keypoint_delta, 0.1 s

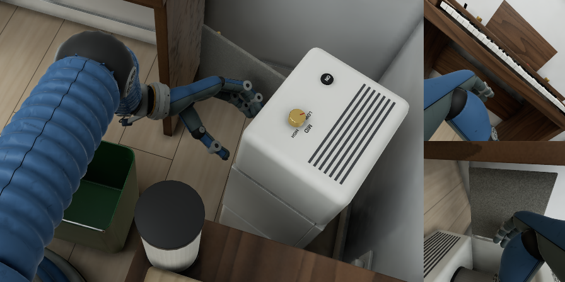R 127 1098 551, 76 47 -45, 51 0 86, 117, tips 26 3 198, 37 146 200, 7 146 199, -22 147 194. L -505 828 641, 94 33 9, 11 -5 -99, 154, tips 26 17 196, 37 -167 198, 7 -168 200, -22 -169 194. Camera 1441, 5 90 43, 100 -6 0

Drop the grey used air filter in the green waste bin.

R535512480497488493506488488t500500500i500500500m500500500r500500500 L500500500i500500500m500500500
